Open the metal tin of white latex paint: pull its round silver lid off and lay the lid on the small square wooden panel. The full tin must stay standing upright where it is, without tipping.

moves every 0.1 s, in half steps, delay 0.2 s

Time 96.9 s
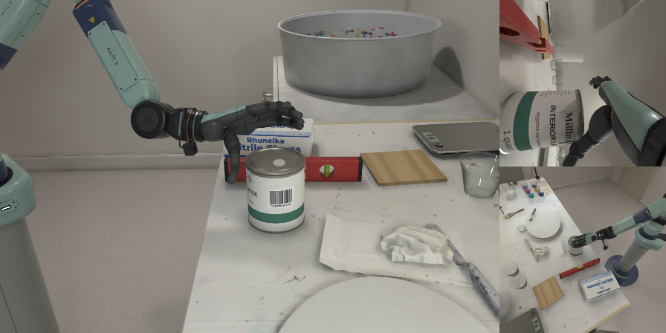C526 R509594444561551439579451537096t515464606i521630607m504630608r488631604l469625583e408505502

R504488495563518500500
R504488495563518500500l500501500
R504490495562520502500
R504492495562520502500
R505494496560522500500
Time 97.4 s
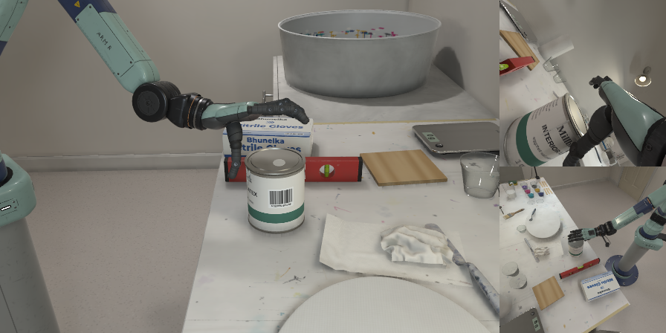C526 R510593445553575462581442499096t515464606i521630607m504630608r488631604l469624584e402497491

R505496494559524502500l500501499
R505500494559526502500
R506500492559526505500
R505502494558528504500
R505502494556530505500t500504504i500494505m500495505r500495505l501496505
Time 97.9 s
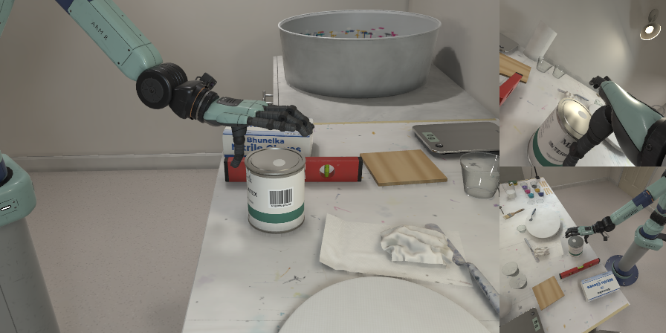C526 R510593445548587487579451463096t515464606i521630607m504630608r488631604l469625583e399494483

R502506494556532505500t500505505
R502506494555532507500i500494505r500494505l501495505
R500508493554534506500t500503503i500495504m500495504r500495504l501496504
R504508495550534507500t500502502
R502506497534524505500t500503502
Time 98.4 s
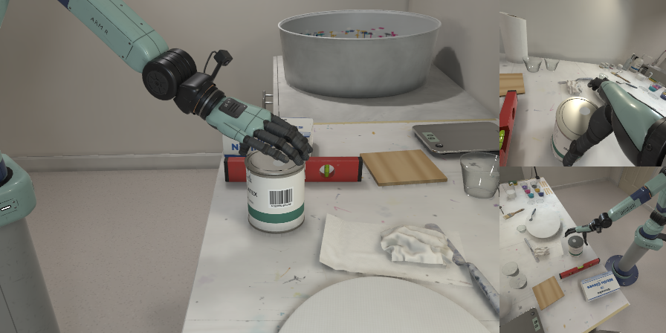C526 R511594445545588515567478429096t515469611i521623613m504625613r488625610l471619590e398493479

R503502500516512502500t500501500m500499500
Rt500501501i500498501m500498501
R500500500t500499500i501500500m500499500
R498500499500500500500t500501501i500499501
Rt500501500
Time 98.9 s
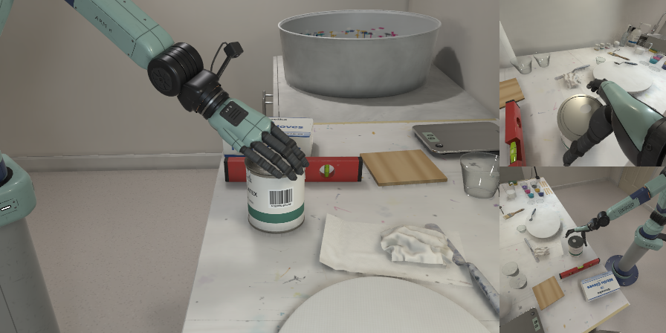C526 R511595445545586523559491420096t515471613i521620615m504621616r488623612l471618591e400494482

Ri500501499m500501500
hold
hold
hold
hold
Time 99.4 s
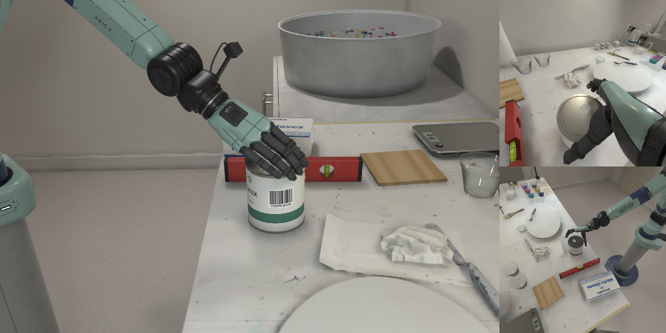C526 R511595445545586523559491419096t515472614i521621614m504622616r488623612l471618591e399494481

hold
hold
hold
hold
hold
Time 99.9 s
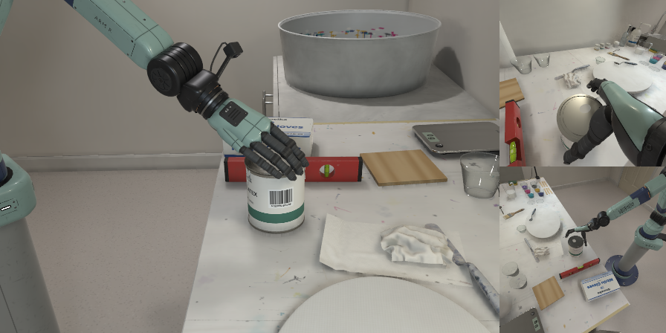C526 R511595445545586523559491420096t515472614i521621614m504622616r488623612l471618591e399494481

hold
hold
hold
hold
hold
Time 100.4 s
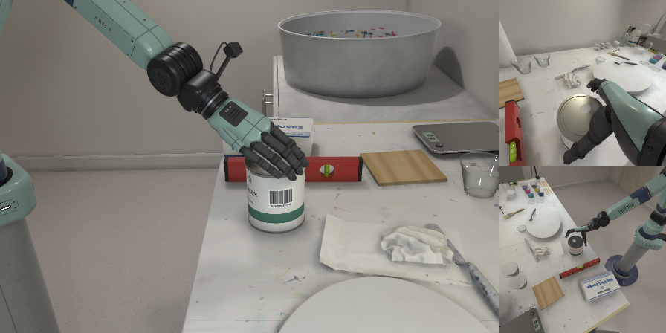C526 R511595445545586523559491420096t515472614i521621614m504622616r488623612l471618591e399494481

hold
hold
hold
hold
hold
